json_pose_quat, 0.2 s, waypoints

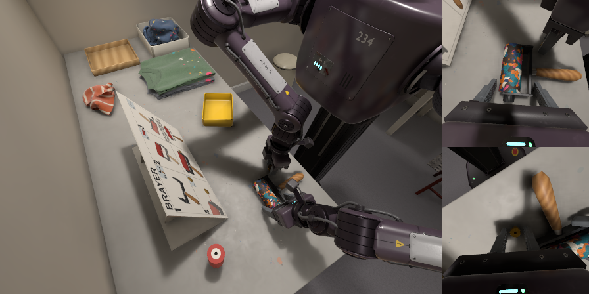R 247 20 16, 0 0 -100, 38 92 0, 35. L 319 138 24, -1 -58 -82, -100 0 1, 80. Camera 604 258 669, -30 -50 -81, -87 49 1
{"right": {"position": [0.247, 0.020, 0.016], "rotation": [0.001, -0.196, -0.981, 0.000], "gripper": 0.035}, "left": {"position": [0.319, 0.138, 0.024], "rotation": [0.217, 0.676, -0.672, 0.210], "gripper": 0.080}}

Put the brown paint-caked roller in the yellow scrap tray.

{"right": {"position": [0.246, 0.020, 0.026]}, "left": {"position": [0.320, 0.146, 0.025]}}
